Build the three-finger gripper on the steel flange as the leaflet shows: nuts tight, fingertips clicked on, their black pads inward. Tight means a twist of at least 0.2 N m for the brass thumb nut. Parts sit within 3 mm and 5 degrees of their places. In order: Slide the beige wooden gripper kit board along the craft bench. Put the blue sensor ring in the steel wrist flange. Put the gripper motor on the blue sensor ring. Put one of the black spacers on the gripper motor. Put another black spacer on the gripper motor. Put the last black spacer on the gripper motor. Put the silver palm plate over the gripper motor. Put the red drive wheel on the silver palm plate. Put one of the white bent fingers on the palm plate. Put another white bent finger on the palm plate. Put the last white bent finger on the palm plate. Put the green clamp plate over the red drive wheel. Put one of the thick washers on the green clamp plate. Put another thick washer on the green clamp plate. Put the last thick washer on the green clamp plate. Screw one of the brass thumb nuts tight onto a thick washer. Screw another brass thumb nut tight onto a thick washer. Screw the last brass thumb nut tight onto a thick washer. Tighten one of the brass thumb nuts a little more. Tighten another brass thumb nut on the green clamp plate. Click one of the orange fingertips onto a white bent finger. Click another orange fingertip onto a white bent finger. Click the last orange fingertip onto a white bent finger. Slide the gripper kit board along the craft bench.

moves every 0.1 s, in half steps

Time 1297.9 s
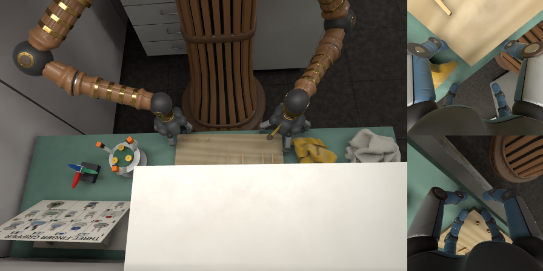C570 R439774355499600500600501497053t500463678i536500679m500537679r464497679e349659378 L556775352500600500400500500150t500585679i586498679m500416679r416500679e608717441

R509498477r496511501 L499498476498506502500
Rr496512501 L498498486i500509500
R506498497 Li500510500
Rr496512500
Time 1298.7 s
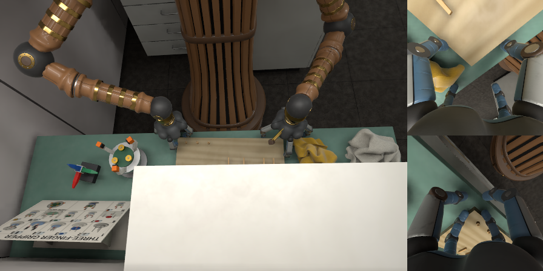C570 R439774352499600500600501496053t500463678i536500679m500537679r462501679e349659378 L557775348500600500400500500150t500585679i586500679m500416679r416500679e608716439

R482490518 L518490518
R479480524r499507500 L522480521500504500500i497507500
R484464530r501506500 L516462514i497505500e516490502
R490448535r503494500 L509446511i499496501e511492493
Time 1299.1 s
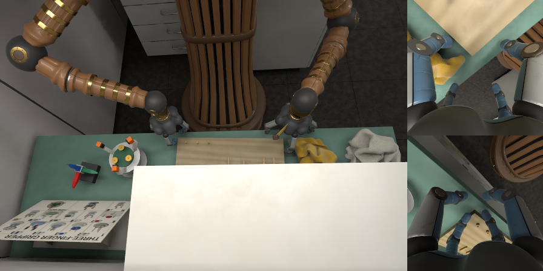C570 R435770356500600500600500497053t500463678i536500679m500537679r460512679e344655382 L561770351500600500400500502150t500585679i584510678m500416679r416500679e611714442

R490432545r503490500 L505434525i500492501e531478494
R491422555r503490500 L506428545i501492501e571448495
R490422567r502495500 L508424562i501495500e596422492
R491428575 L511424570e582426502
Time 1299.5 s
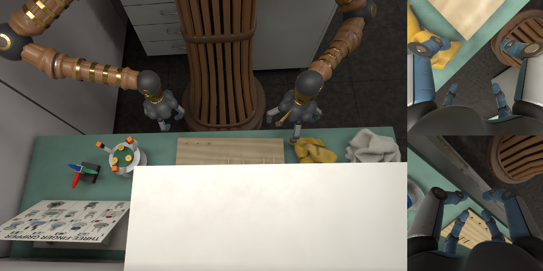C570 R433754368500600499600500497053t500463678i536500679m500537679r463501679e338646387 L562755360500600499400500502150t500585679i585501679m500416679r416500679e625704442

R491436575 L513430576e551452529
R489444569 L512442584e528470550
R490460551 L511468590e522474569
R495482528504500500500 L511494586e517472577
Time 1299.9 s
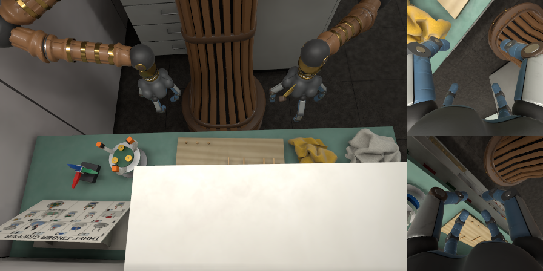C570 R431742381500600499600500497053t500463678i536500679m500537679r463500679e332640393 L564743375500600499400500503150t500585679i585500679m500416679r416500679e633695453

L507504553e508482547
L504502519
hold
hold
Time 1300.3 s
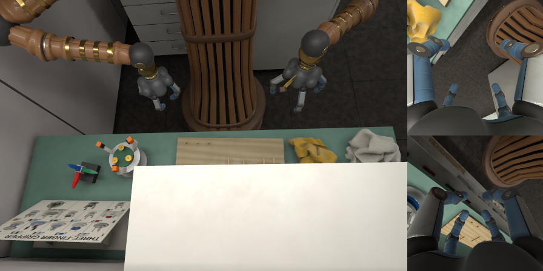C570 R431741383500600501600500497053t500463678i536500679m500537679r463500679e332639393 L566743384500600500400500503150t500585679i585500679m500416679r416500679e635692460

hold
hold
hold
hold
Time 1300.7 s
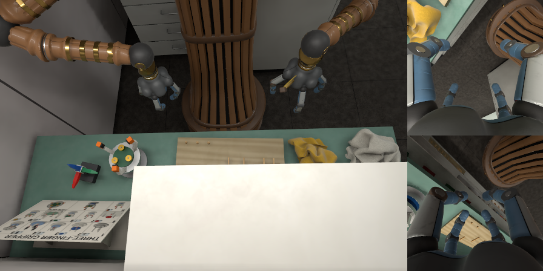C570 R431741383500600501600500497053t500463678i536500679m500537679r463500679e332639393 L566743384500600500400500502150t500585679i585500679m500416679r416500679e635692460

hold
hold
hold
hold
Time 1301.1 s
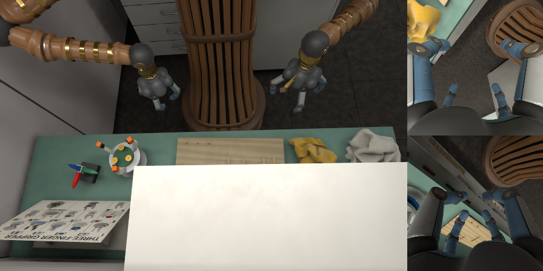C570 R431741383500600501600500497053t500463678i536500679m500537679r463500679e332639393 L566743384500600500400500502150t500585679i585500679m500416679r416500679e635692460

hold
hold
hold
hold
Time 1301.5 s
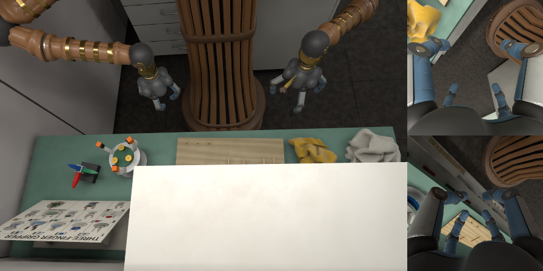C570 R431741383500600501600500497053t500463678i536500679m500537679r463500679e332639393 L566743384500600500400500502150t500585679i585500679m500416679r416500679e635692460

done
